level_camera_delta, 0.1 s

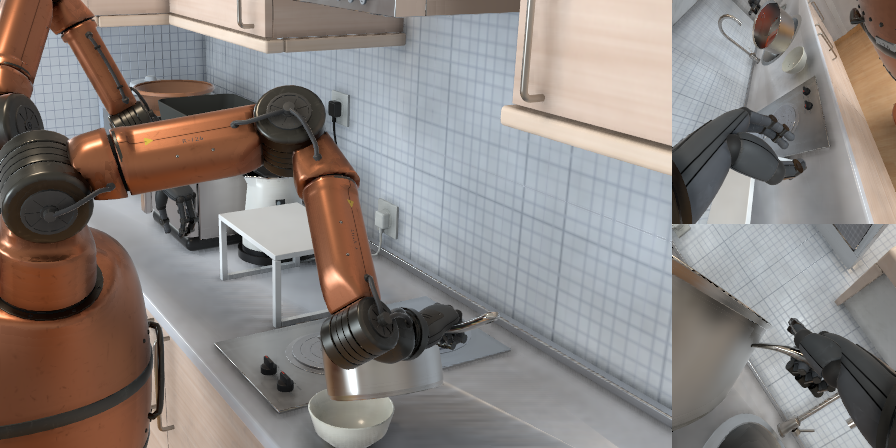R 162 548 1075, 43 83 36, 54 -56 63, 0, tips 45 84 65, 18 33 56, 4 34 52, -11 35 46. L -295 548 1570, 0 100 1, -86 0 51, 24, tips 13 -21 104, 20 -58 105, 5 -57 105, -8 -34 55. Camera 776, 0 32 95, 100 -1 0

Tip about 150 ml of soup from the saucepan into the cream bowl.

R501496488499498499500t501500500i501505495m501503496r500501498 L499500500500500500499t500500500i500499500m500500500r500500499
